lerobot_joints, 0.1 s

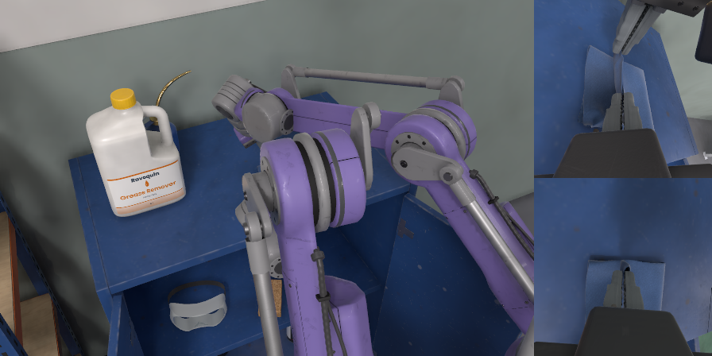R joints -22 47 102 -30 83 27, 661 -27 956, 24 -42 -88, -9 -91 41, 2. L joints -9 24 146 44 34 0, 564 -13 957, 72 -52 -46, -6 -71 70, 2. Torso joints 330. Camera -190 335 1680, 70 -29 -65, -40 -92 -3
{"right_j1.pos": -22.0, "right_j2.pos": 47.5, "right_j3.pos": 102.3, "right_j4.pos": -30.2, "right_j5.pos": 82.8, "right_j6.pos": 26.9, "right_grip.pos": 3, "left_j1.pos": -9.1, "left_j2.pos": 23.9, "left_j3.pos": 146.0, "left_j4.pos": 44.0, "left_j5.pos": 34.5, "left_j6.pos": 0.5, "left_grip.pos": 2, "t1.pos": 329.9}

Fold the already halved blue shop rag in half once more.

{"right_j1.pos": -22.9, "right_j2.pos": 48.9, "right_j3.pos": 103.1, "right_j4.pos": -30.4, "right_j5.pos": 83.2, "right_j6.pos": 27.6, "right_grip.pos": 4, "left_j1.pos": -7.7, "left_j2.pos": 25.7, "left_j3.pos": 148.1, "left_j4.pos": 45.3, "left_j5.pos": 35.5, "left_j6.pos": -1.2, "left_grip.pos": 0, "t1.pos": 329.9}
